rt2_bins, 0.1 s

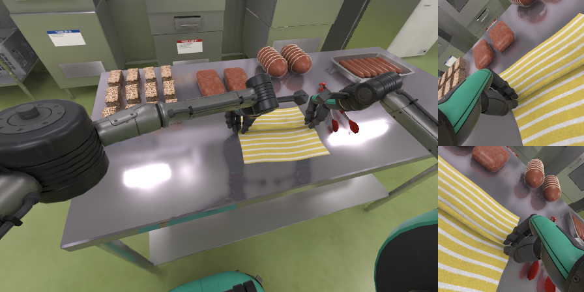R 489 -443 21, 0 0 -100, 99 -12 0, 0, tips 15 38 125, 21 51 126, 4 51 125, -13 47 122, -27 49 110. L 517 -221 20, 0 0 -100, -99 12 0, 0, tips 14 -40 125, 21 -52 126, 4 -52 124, -13 -47 122, -28 -49 110. Camera 141 -23 426, 61 -20 -77, -27 -96 4

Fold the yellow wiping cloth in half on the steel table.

0 131 128 140 128 127 129 255 129 131 126 128 126 127 129 127 128 128 128 128 128 128 128 130 127 140 128 126 129 255 128 128 128 128 128 128 128 128 128 128 128 128 128 128 128
